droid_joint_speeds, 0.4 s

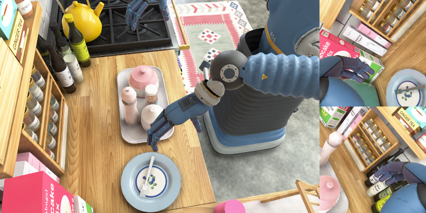R joints 116 29 -79 107 -108 75 -125, 711 60 1153, 17 9 -98, 87 44 20, 116, tips 15 -37 133, 22 121 136, 6 122 136, -11 122 131. L joints -1 129 16 108 91 -54 45, 701 520 1134, 6 18 -98, -98 -16 -9, 116, tips 15 27 139, 23 -111 142, 6 -111 142, -11 -112 138. Torso joints 233. Camera 800 808 1730, -9 -54 -83, -99 16 1

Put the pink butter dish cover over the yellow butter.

done
